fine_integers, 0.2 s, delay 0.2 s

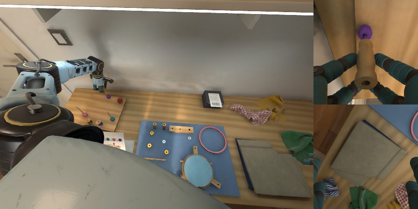R 378 -439 333, 0 0 -100, 50 87 0, 112, tips 19 -66 131, 19 66 131, -19 66 131, -19 -66 131. L 400 630 123, -9 22 -97, -94 -34 1, 17, tips 18 17 131, 19 -17 131, -19 -7 131, -19 6 131. Base. Head 29 57. Camera 114 34 761, 47 26 -84, 48 -88 0
37780,-43949,33275,8069,30333,63,11170,1857,-6587,13115,1857,6573,13120,-1857,6571,13121,-1857,-6573,13120,39964,63037,12284,-24522,17176,3105,1701,1839,1666,13088,1857,-1655,13056,-1857,-664,13068,-1857,606,13060,0,0,0,4999,10005

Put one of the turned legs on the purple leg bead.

37774,-43958,33271,8068,30328,80,11170,1857,-6583,13117,1857,6567,13123,-1857,6567,13123,-1857,-6567,13123,40017,63024,9598,-24488,17172,3098,255,1839,1348,12914,1857,-1092,12866,-1857,-241,12820,-1857,181,12828,-12,4,1,4994,9979
